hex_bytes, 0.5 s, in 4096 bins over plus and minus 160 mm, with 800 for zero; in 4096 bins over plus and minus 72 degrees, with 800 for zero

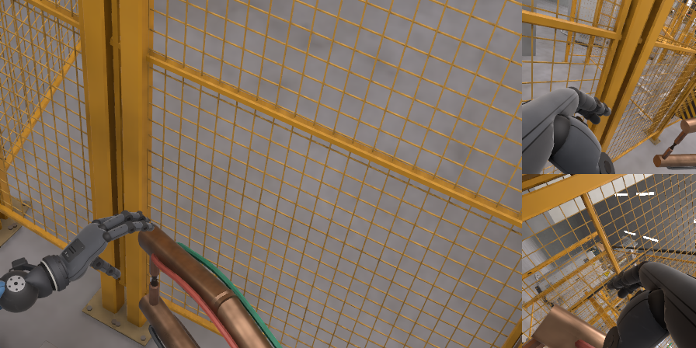R -109 1342 931, 76 56 32, 34 -77 53, 96, tips 17 -13 122, 29 106 123, 6 107 125, -18 107 121. L -461 1268 1224, 52 61 -60, -74 -2 -67, 96, tips 17 13 122, 29 -106 123, 6 -107 125, -18 -107 121. Camera 2207, 8 76 64, 99 -11 0

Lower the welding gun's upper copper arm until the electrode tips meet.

80980071F8007FF8000008008008008008008008008008008008008008028018027FF800800000800800800800800800800800800800800800
